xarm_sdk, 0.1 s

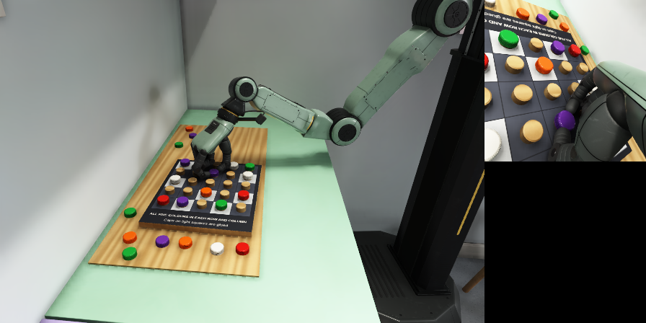R 722 150 26, 0 0 -100, 81 58 0, 13, tips 23 33 129, 24 78 130, 8 53 80, -13 50 71. Base. Camera 673 979 527, -4 -87 -48, -100 4 1
arm.set_servo_cartesian([722.1, 149.8, 26.2, 179.8, -0.1, 125.6])
arm.set_gripper_position(94)
arm.move_thumb(22.5, 33.4, 128.6)
arm.move_index(23.6, 77.8, 130.0)
arm.move_middle(8.2, 52.7, 80.0)
arm.move_ring(-13.3, 49.8, 71.2)
base.move(0.0, 0.0, 0.0)

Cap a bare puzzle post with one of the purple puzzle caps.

arm.set_servo_cartesian([721.9, 149.8, 26.0, 179.8, -0.1, 125.6])
arm.set_gripper_position(96)
arm.move_thumb(22.0, 32.9, 128.6)
arm.move_index(23.6, 78.4, 130.6)
arm.move_middle(8.2, 52.6, 80.3)
arm.move_ring(-13.3, 49.8, 71.1)
